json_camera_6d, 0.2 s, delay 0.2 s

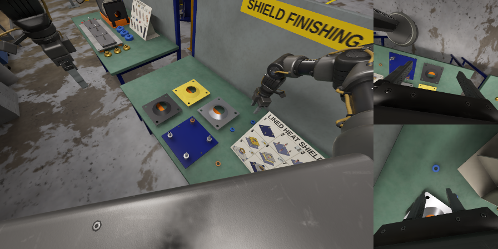R 410 -99 801, 0 53 85, 0 85 -53, 50. L -388 -175 472, 0 53 85, -64 -65 41, 110. Base. Head -10 58. Camera 771, 0 -53 -85
{"right": {"position": [0.410, -0.099, 0.801], "rotation": [1.000, 0.000, 0.000, 0.000, 0.849, -0.529], "gripper": 0.050}, "left": {"position": [-0.388, -0.175, 0.472], "rotation": [-0.764, 0.546, -0.343, -0.645, -0.648, 0.406], "gripper": 0.110}, "base": [0.000, 0.000, 0.000], "head": [-0.174, 1.013]}

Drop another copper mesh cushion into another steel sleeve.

{"right": {"position": [0.500, -0.045, 0.795], "rotation": [1.000, -0.001, -0.003, -0.001, 0.849, -0.528], "gripper": 0.050}, "left": {"position": [-0.388, -0.175, 0.472], "rotation": [-0.764, 0.546, -0.343, -0.645, -0.648, 0.406], "gripper": 0.110}, "base": [0.000, 0.000, 0.000], "head": [-0.173, 1.013]}
